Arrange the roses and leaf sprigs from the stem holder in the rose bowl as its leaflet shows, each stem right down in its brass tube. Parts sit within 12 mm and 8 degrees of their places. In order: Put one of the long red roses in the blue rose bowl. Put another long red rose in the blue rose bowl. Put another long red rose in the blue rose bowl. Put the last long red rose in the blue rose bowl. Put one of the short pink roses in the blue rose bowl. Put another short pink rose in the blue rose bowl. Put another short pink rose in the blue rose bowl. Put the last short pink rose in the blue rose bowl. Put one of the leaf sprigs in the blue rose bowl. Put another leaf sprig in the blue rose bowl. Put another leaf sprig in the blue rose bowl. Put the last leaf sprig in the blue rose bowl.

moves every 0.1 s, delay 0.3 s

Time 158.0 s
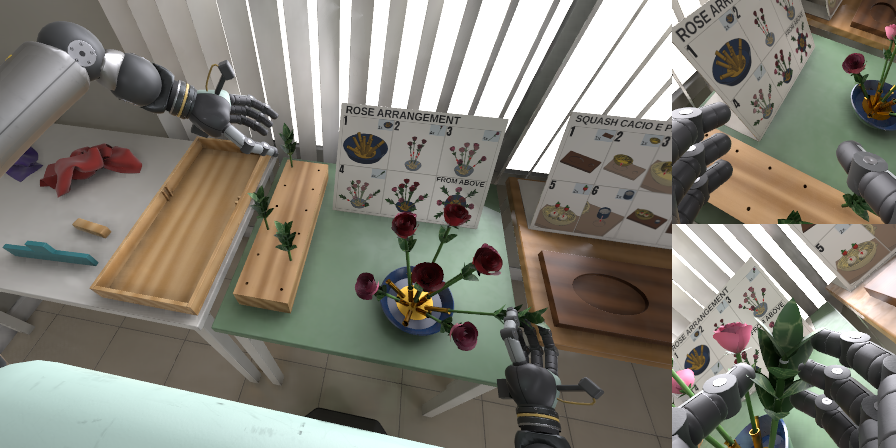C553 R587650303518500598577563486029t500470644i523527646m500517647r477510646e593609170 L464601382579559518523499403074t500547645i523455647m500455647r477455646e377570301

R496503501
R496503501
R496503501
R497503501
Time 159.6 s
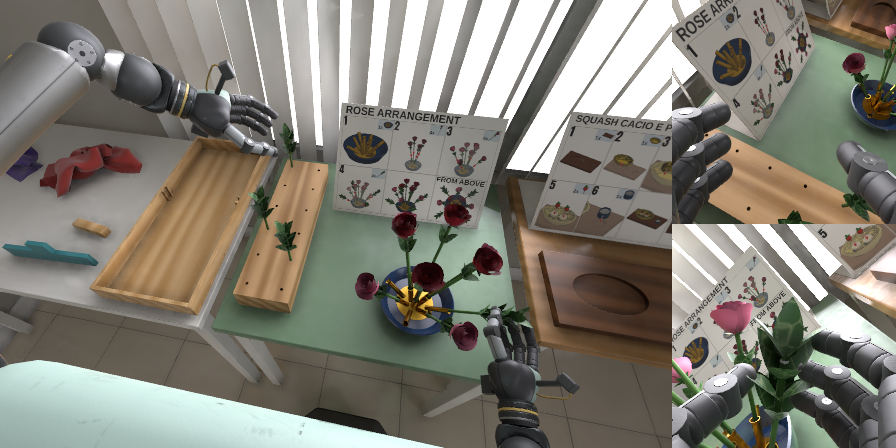C553 R583654305518500598577563486028t500471644i523527646m500517647r477510646e589613172 L464601382579559518523499403074t500547645i523455647m500455647r477455646e377570301

R501500499
R502501499
R502503499
R499503500
R497503501
R496503501
R496503501
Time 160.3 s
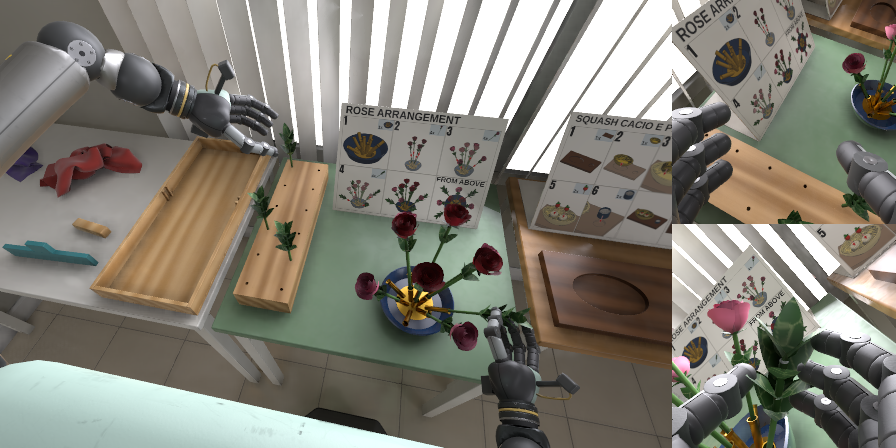C553 R583655305518500598577563486027t500471644i523527646m500516647r477510646e589614172 L464601382579559518523499403074t500547645i523455647m500455647r477455646e377570301

R501499499
hold
hold
hold
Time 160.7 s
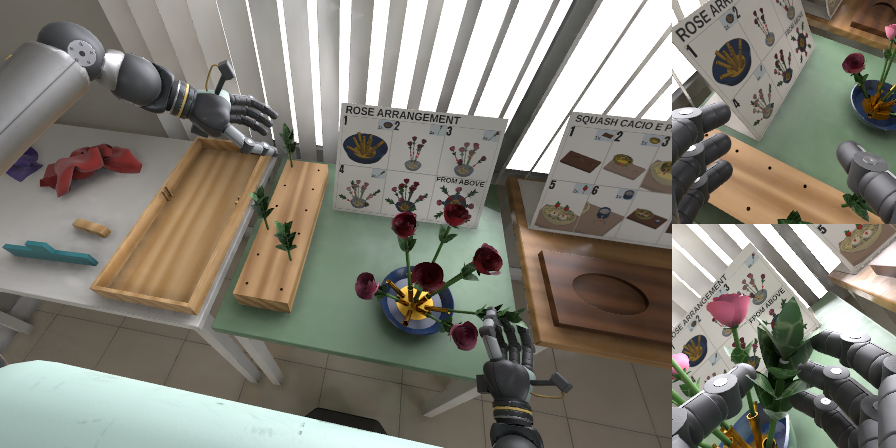C553 R582656305518500598577563486027t500471644i523527646m500516647r477510646e588615173 L464601382579559518523499403074t500547645i523455647m500455647r477455646e378570301

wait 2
Rt500505499i500496499m500496499
Rt500501500i500499500m500499500r500499500
Rt500499500i500501500m500501500r500501500
hold
Rt500499500i500502500m500501500r500502500
Rt500499500m500501500
Rt500496500i500505500m500504500r500505500
Rt500492500i500510500m500511499r500511500
Rt500489500i500512500m500517499r500517500
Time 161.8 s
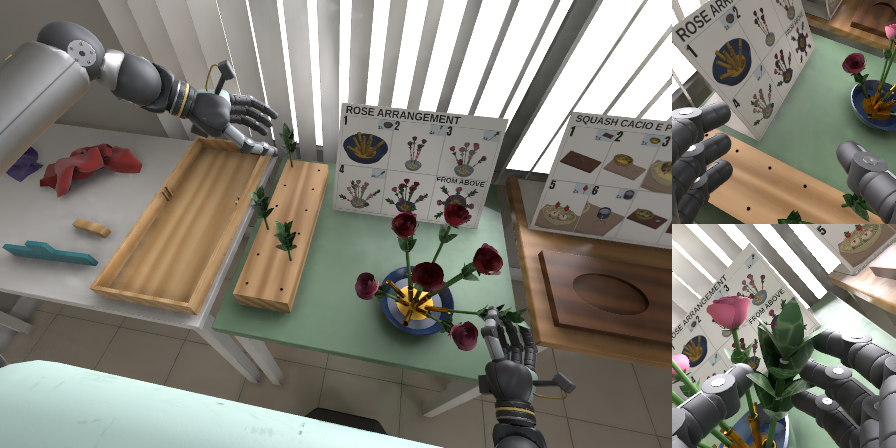C553 R582656305518500598577563486031t500470644i523528646m500518647r477511646e588614172 L464601382579559518523499403074t500547645i523455647m500455647r477455646e378570301

Rt500488501i500512501m500517500r500520501
Rt500490500i500509500m500514500r500520500
Rt500494500i500504500m500508500r500514500
Rt500498500i500501500
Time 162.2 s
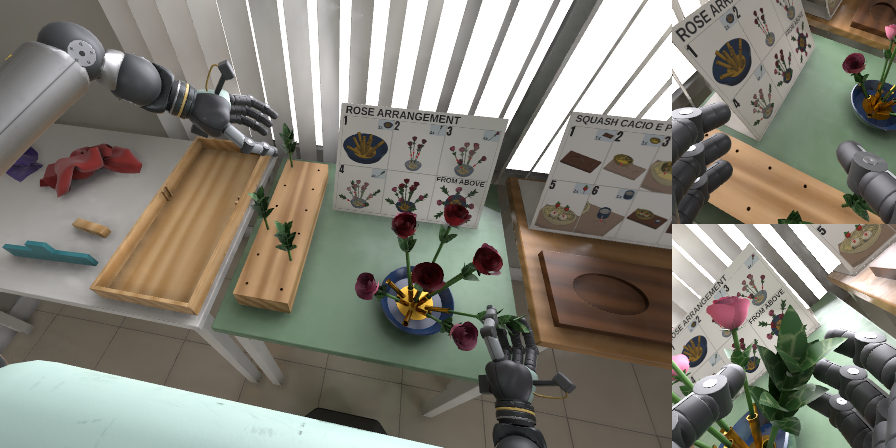C553 R582656305518500598577563486055t500460645i523540646m500533646r477527646e588614172 L464601382579559518523499403074t500547645i523455647m500455647r477455646e377570301

Ri500499500
R500500497t500501500i500498500
R499500491t500502500i500497500
R498499484
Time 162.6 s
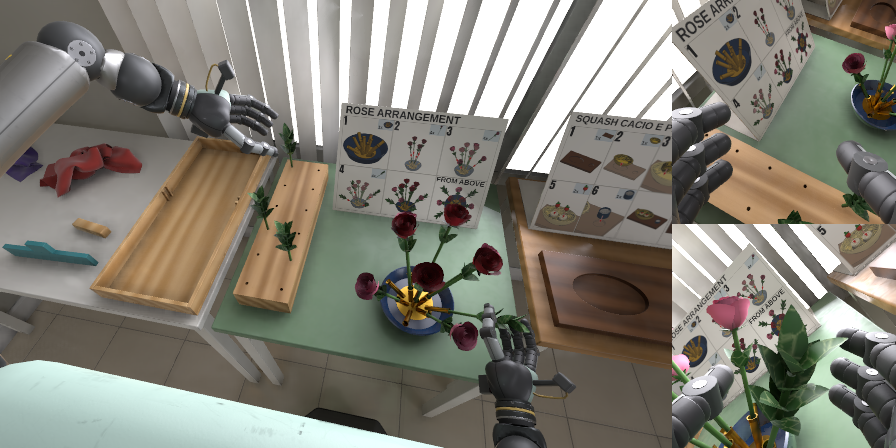C553 R582656305518500598577563486068t500455645i523544646m500541646r477540646e588614172 L464601382579559518523499403074t500547645i523455647m500455647r477455646e377570301

R496499476t500502500
R494501472500498499500
R492505473498492497500
R489508477497487495500
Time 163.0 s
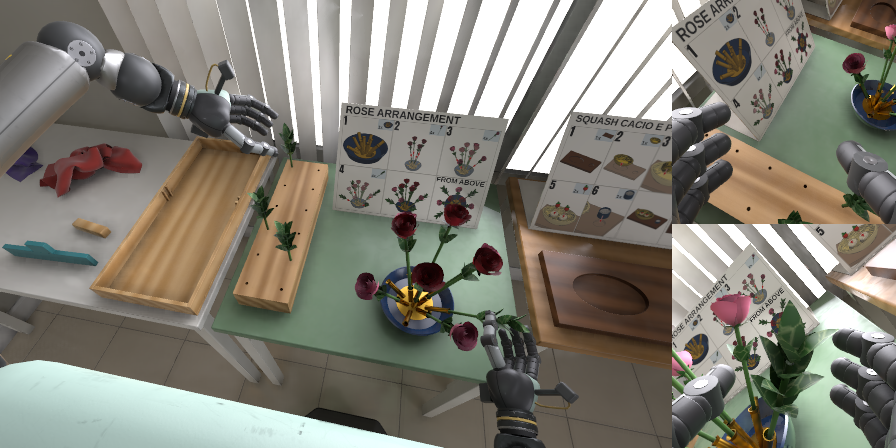C553 R581656299518500598577563486067t500456645i523541646m500541646r477541646e588611168 L464601382579559518523499403074t500547645i523455647m500455647r477455646e377570301

R484509480497485495500
R480508482497484495500
R475506486497483494500
R472504490498483494500e528489512
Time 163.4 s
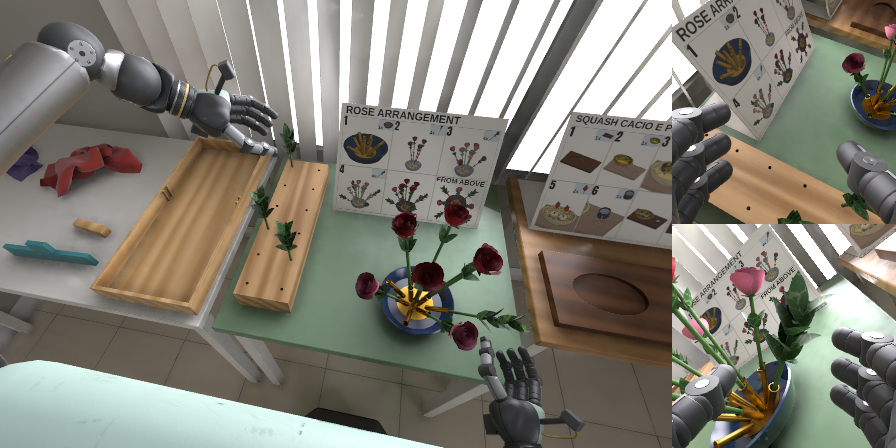C553 R577658290504503600581558495066t500457645i523541646m500541646r477541646e593605165 L464601382579559518523499403074t500547645i523455647m500455647r477455646e378570301

R469503494498483494500
R466503497498483493500
R462502501499482493500
R459501506499482494500
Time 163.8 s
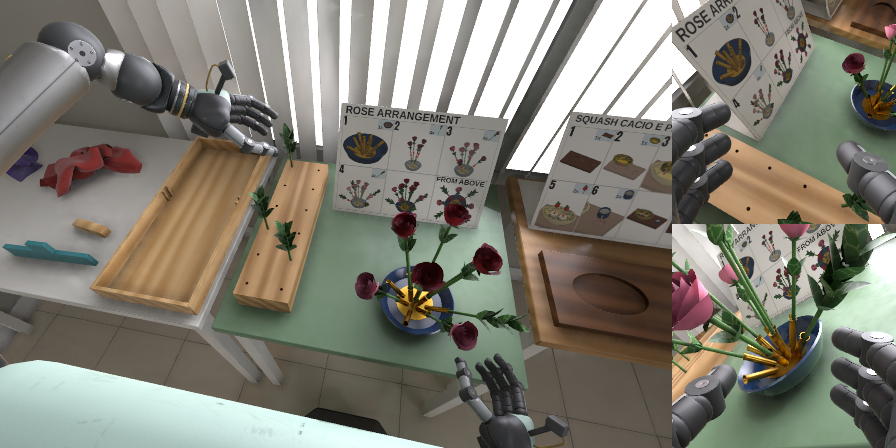C553 R563661285477509597585550516066t500457645i523541646m500541646r477541646e607598169 L464601382579559518523499403074t500547645i523455647m500455647r477455646e377570301

R455501510499483493500
R453501512500483493500
R452501515500484493500
R453501518500485493500
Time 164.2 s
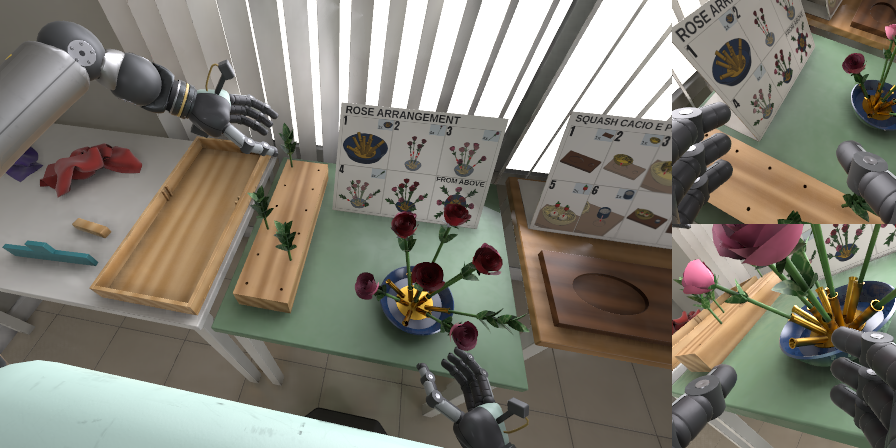C553 R544662287454514588583541537066t500457645i523541646m500541646r477541646e612600177 L464601382579559518523499403074t500547645i523455647m500455647r477455646e377570301

R453501520501486493500
R453502522501486493500e490528534
R453502523501487493500e487528536
R454501524502489493500e482528536
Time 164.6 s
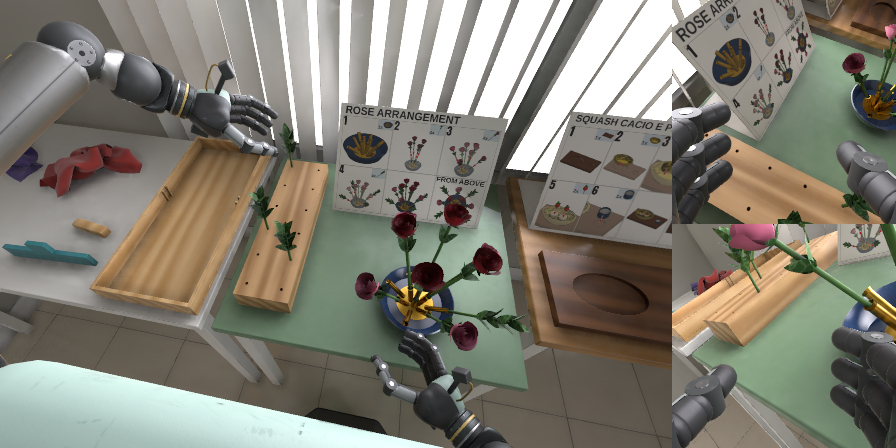C553 R523663294438519576577532555066t500457645i523541646m500541646r477541646e610611188 L464601382579559518523499403074t500547645i523455647m500455647r477455646e377570301

R455501524502490493500
R454499525503491492500
R455497525503493491500
R456492525504495491500
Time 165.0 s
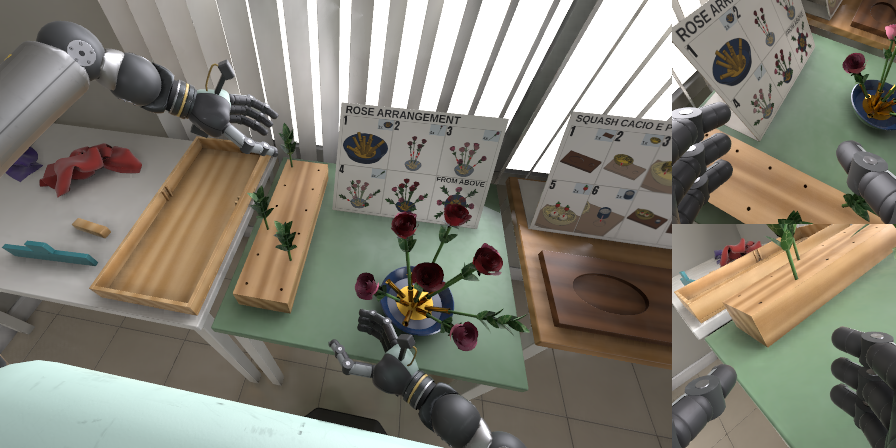C553 R502665304428524565569523568066t500457645i523541646m500541646r477541646e602623203 L464601381579559518523499403074t500547645i523455647m500455647r477455646e377570300

R459484526505499491500
R466476526505504490500e466514523
R478466526505509490500
R490461526506513492500
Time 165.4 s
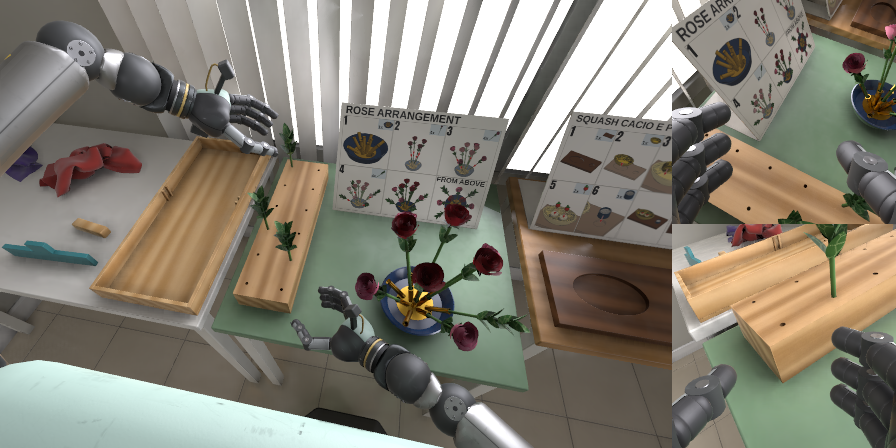C553 R483662316427530562567509574066t500457645i523541646m500541646r477541646e588632216 L464601381579559518523499403074t500547645i523455647m500455647r477455646e377570300

R498462526505514495500
R505468524504514497500
R507476520503511498500
R506485514502508498500
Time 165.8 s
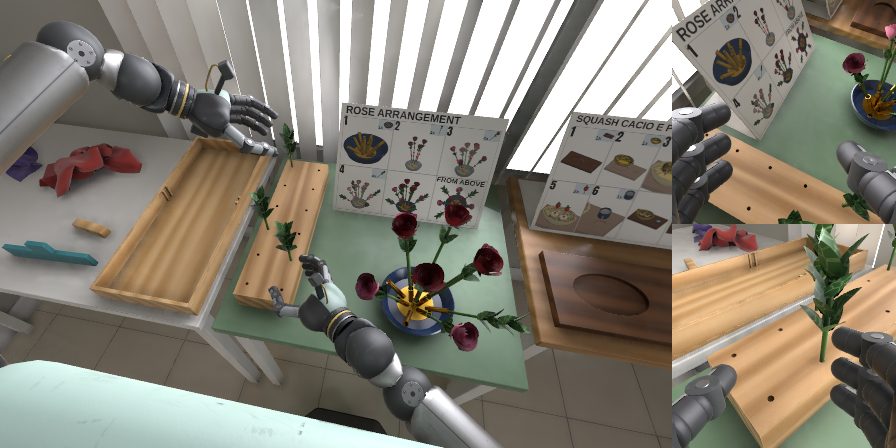C553 R477648327440532574577496564066t500457645i523541646m500541646r477541646e577636220 L464601381579559518523499403074t500547645i523455647m500455647r477455646e378570300

R504492507
hold
hold
hold
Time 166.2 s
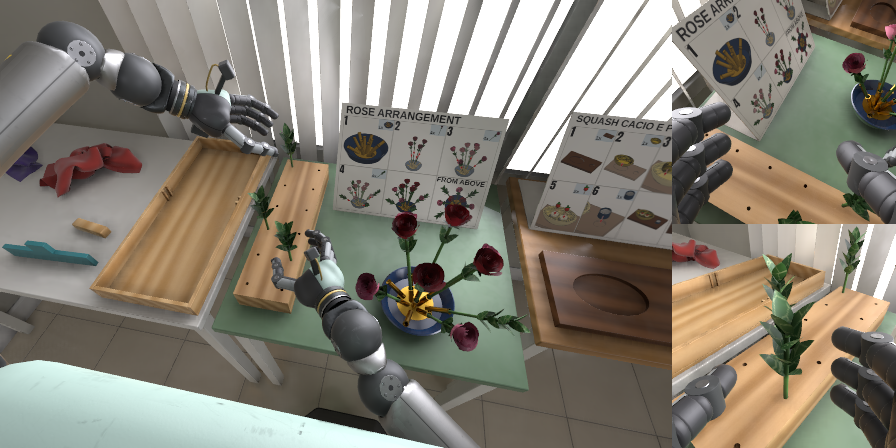C553 R479639335453532582585491552066t500457645i523541646m500541646r477541646e566637222 L464601381579559518523499403074t500547645i523455647m500455647r477455646e378570300

R497501506t500502500i500498500m500497500r500497500
R494504513t500505500i500495500m500495500r500495500
R491506517i500495500m500495500r500495500e492500518
R491506517t500505500i500495500m500495500r500495500
R492505515t500505500i500495500m500495500r500495500
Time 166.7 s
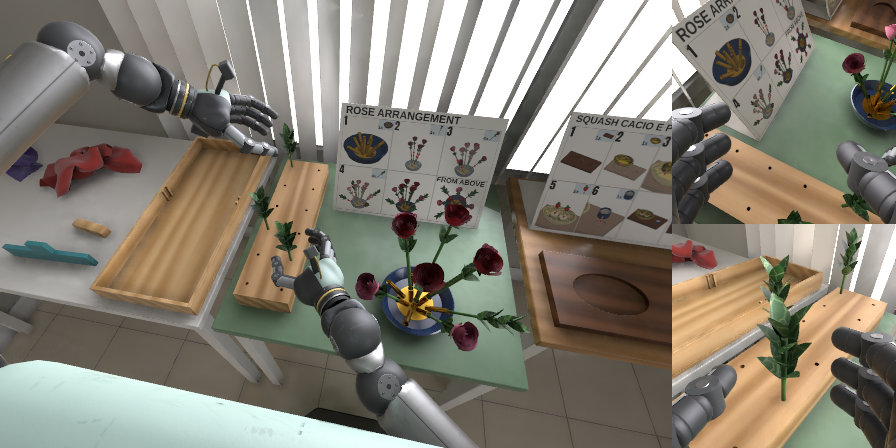C553 R478640338453531582585491552064t500458645i523540646m500540646r477540646e564638224 L464601381579559518523499403074t500547645i523455647m500455647r477455646e378570300

R494504511t500505500i500495500m500495500r500495500
R496502507t500505500i500495500m500495500r500495500
R498501504t500505500i500495500m500495500r500495500
Rt500505500i500495500m500495500r500495500
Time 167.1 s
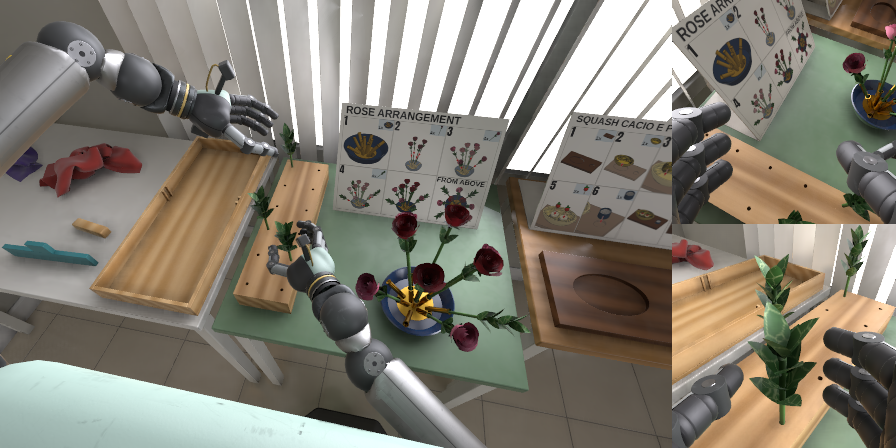C553 R474643345453531582585491552053t500463645i523534647m500534647r477534646e561638230 L464601381579559518523499403074t500547645i523455647m500455647r477455646e378570300

Rt500505500i500495500m500500501r500495500
Rt500505500i500495500m500501500r500495500
R500499499t500505500i500495500r500495500
Rt500505500i500495500r500495500
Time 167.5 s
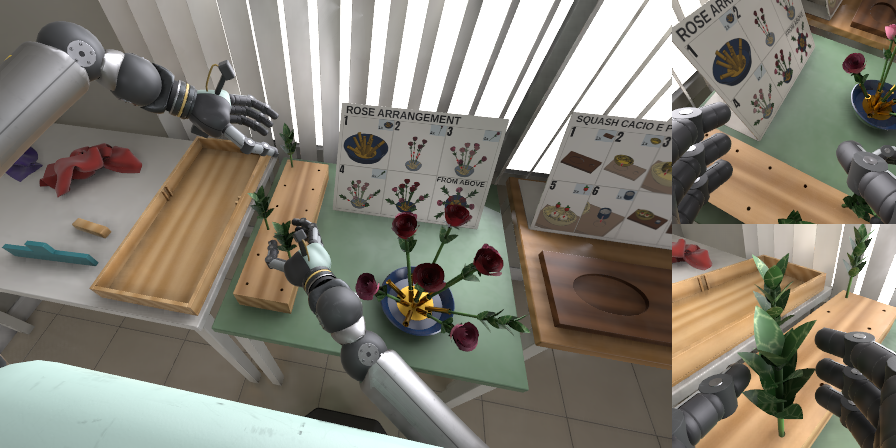C553 R473644347453531583585491552043t500468645i523528647m500530647r477528647e560637231 L464601381579559518523499403074t500547645i523455647m500455647r477455646e378570300

Rt500505500i500495500r500495500
Rt500505500i500495500r500495500
Rt500505500i500495500r500495500
Rt500505500i500495500r500495500
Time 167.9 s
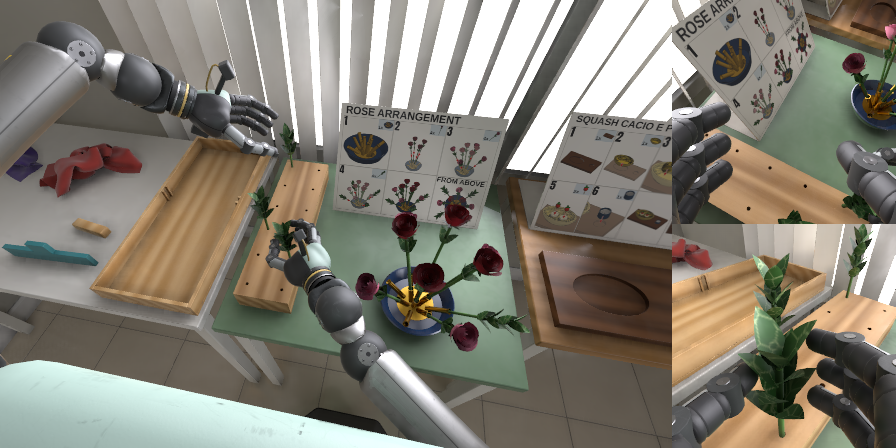C553 R473644347453531582585491552039t500474645i523523647m500531647r477522647e560637232 L464601381579559518523499403074t500547645i523455647m500455647r477455646e378570300

Rt500501500i500495500r500495500
Rt500499500i500495500r500495500
Ri500500499r500495500
Ri500501500r500495500
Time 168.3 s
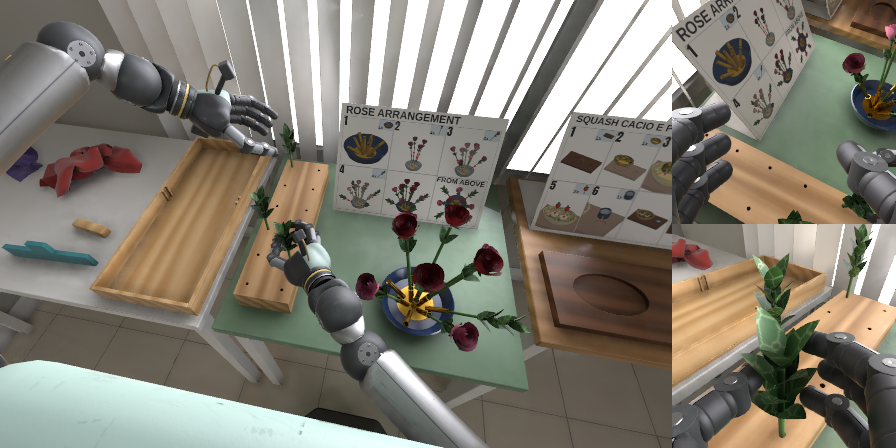C553 R473644347453531582585491552036t500478645i523517647m500532647r477516647e560637232 L464601381579559518523499403074t500547645i523455647m500455647r477455646e378570300

Rr500498500
Rt500505498i500497499m500498499r500499499
Rt500507498i500496499
Rt500506498m500498500r500498499
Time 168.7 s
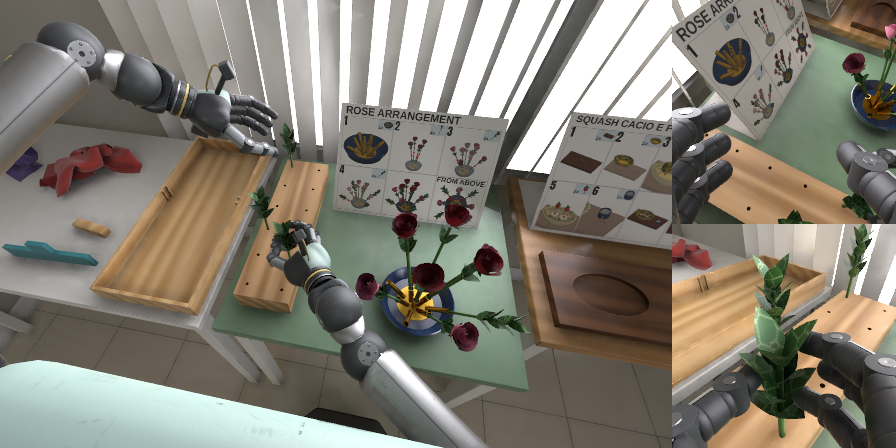C553 R473644347453531582585491552037t500476645i523516647m500531647r477512647e560637232 L464601381579559518523499403074t500547645i523455647m500455647r477455646e378570300

Rm500498500r500497499
Rt500506499i500496499m500497500r500496499
hold
R501498499m500497500
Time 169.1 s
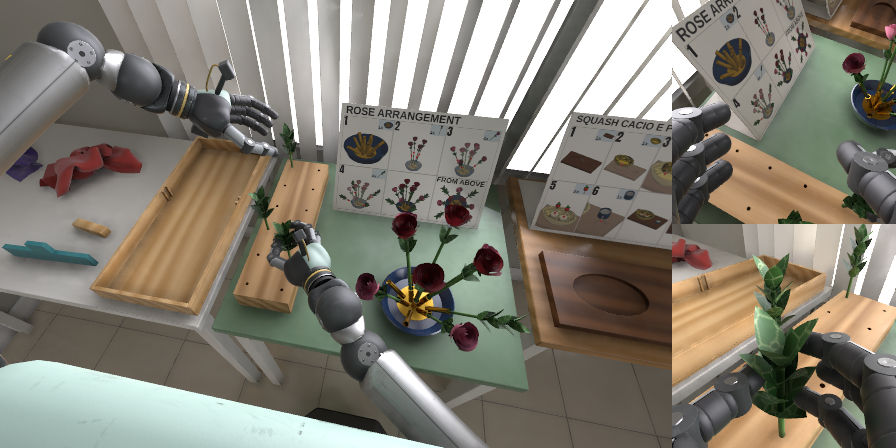C553 R473644347453531582585491552034t500479645i523515646m500530646r477513647e560637232 L464601381579559518523499403074t500547645i523455647m500455647r477455646e378570300

R501495499t500506498i500495499m500496499r500495498
R501490499t500507498
R501484499
R501480499
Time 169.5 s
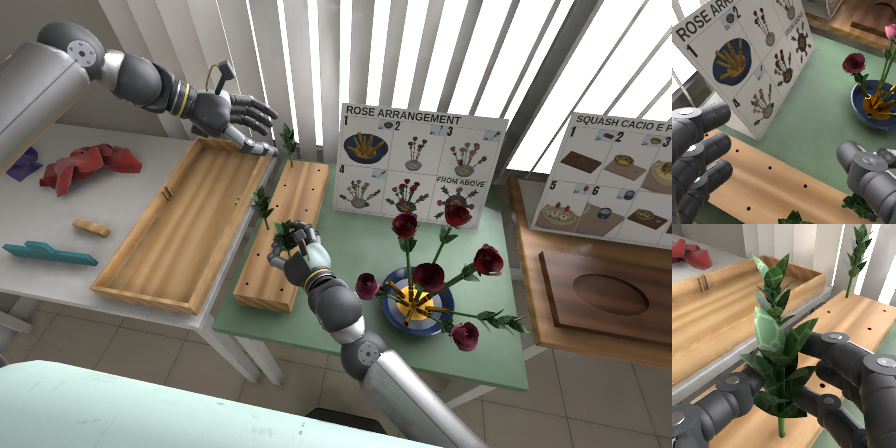C553 R473643347453531582585491552033t500479645i523515647m500530647r477512647e560637232 L464601381579559518523499403074t500547645i523455647m500455647r477455646e378570300

R500476499
R500473499e497500508
R501473499e498499509
R501474498e496499508
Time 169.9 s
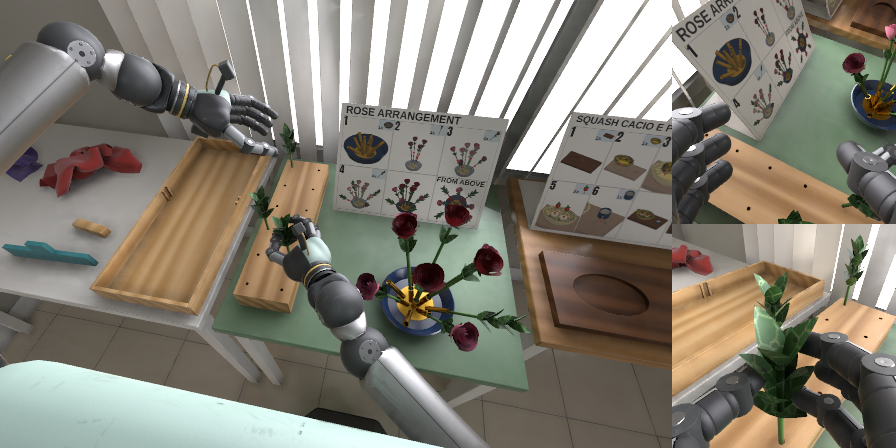C553 R474638347453531582585491552032t500479645i523514647m500529646r477512646e559637232 L464601381579559518523499403074t500547645i523455647m500455647r477455646e378570300

R501478498
R501485499
R501491499
hold
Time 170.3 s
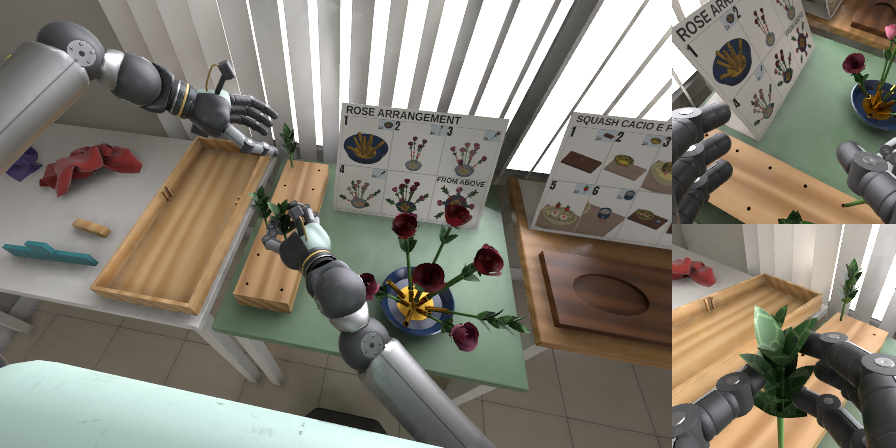C553 R473626347453531582585491552032t500479645i523514647m500529646r477512646e558637235 L464601381579559518523499403074t500547645i523455647m500455647r477455646e378570300

R500499499
R500499499
R502498499
R509492502499499501500
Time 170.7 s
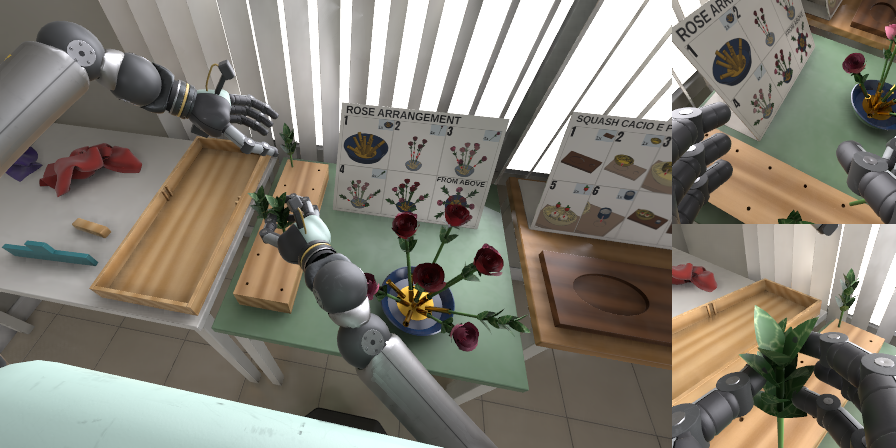C553 R473622347453531582585491552032t500479645i523514647m500529646r477512646e557637236 L464601381579559518523499403074t500547645i523455647m500455647r477455646e378570300

R518486506496498502500
R527481510494497504500e511498512
R533479512493496504500e520495523
R535481512492495504500i500495498m500497500e527491534
R536483512492496504500t500508498i500494498e530486540
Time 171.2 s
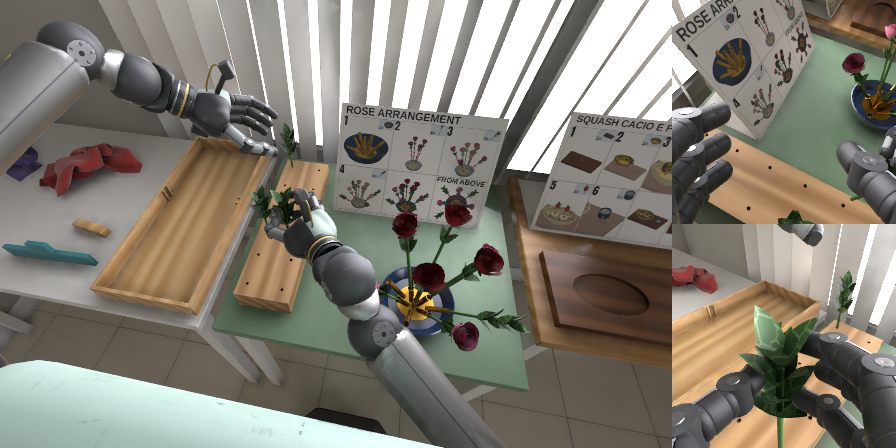C553 R477619348451533581584494553032t500479645i523514647m500529646r477512646e558637237 L464601381579559518523499403074t500547645i523455647m500455647r477455646e378570300

R538485513492496504500t500509497m500496499r500495498e532481543
R542485514491495505500m500496499e531476543
R547485515489494506500i500493497r500494498
R551485513488494506500
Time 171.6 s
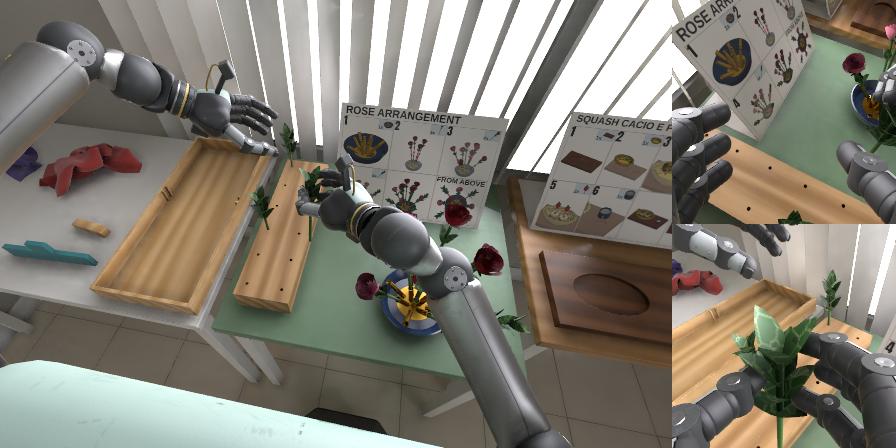C553 R491611354445538575582505558031t500480645i523514647m500529646r477511646e569633249 L464601381579559518523499403074t500547645i523455647m500455647r477455646e378570300

R552486510489494507500e545468525
R553487508489494507500e557463515
R554489507490494507500t500507498i500494498m500497500r500496499e552465508
R554493505490494508500t500508497r500495498e543470502
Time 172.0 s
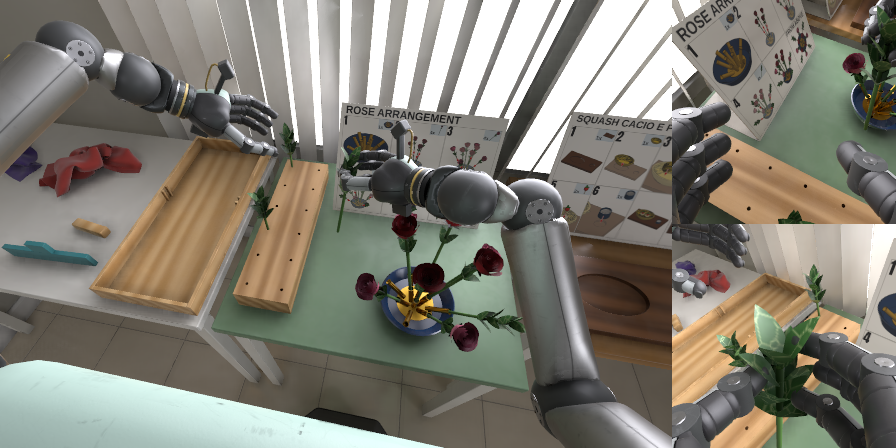C553 R511605360437543564576520561030t500480645i523514646m500528646r477511646e583623264 L464601381579559518523499403074t500547645i523455647m500455647r477455646e377570300

R553498504491495509500t500506498i500495498r500496498e537473497
R552504504492495509500m500498500r500496499e535472494
R550513505492494510500e531471495
R546524506492495510500e521477500
